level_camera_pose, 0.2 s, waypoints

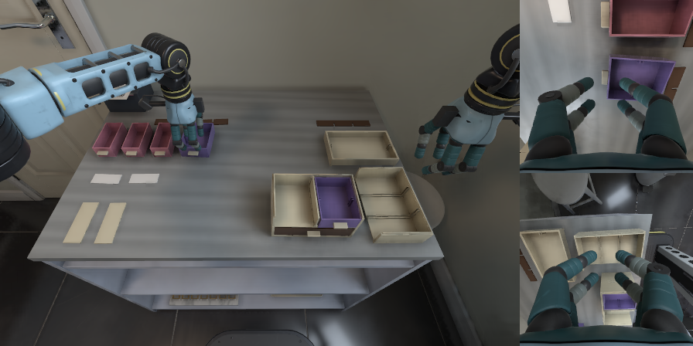R 336 367 307, -1 100 0, -4 -1 -100, 24, tips 19 -20 131, 19 20 131, -19 20 131, -19 -20 131. L -176 457 458, 0 100 0, 0 0 100, 34, tips 18 25 131, 19 -25 131, -19 -25 131, -19 25 131. Base. Head 0 53. Camera 534, 0 80 60, 100 0 0
R584592327499600500496499400024t500500500i500500500m500500500r500500500 L456614364500600500500500600034t500500500i500500500m500500500r500500500 B500500500 E500500

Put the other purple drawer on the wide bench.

Rt500499500i500501499 L457614363500600500500500600034
